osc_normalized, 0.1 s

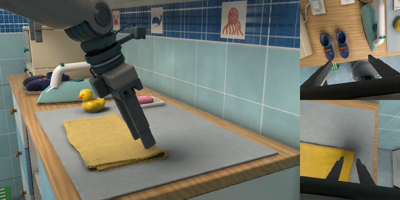R 684 -525 52, 40 0 -92, -1 -100 0, 44. L 591 230 222, 0 0 -100, 0 -100 0, 128. Camera 420 -1082 287, 44 86 -25, 89 -45 -1

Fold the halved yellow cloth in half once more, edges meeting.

[0.000, 0.001, -0.034, 0.000, 0.000, 0.000, 0.31, 0.000, 0.000, 0.000, 0.000, 0.000, 0.000, -1.00]
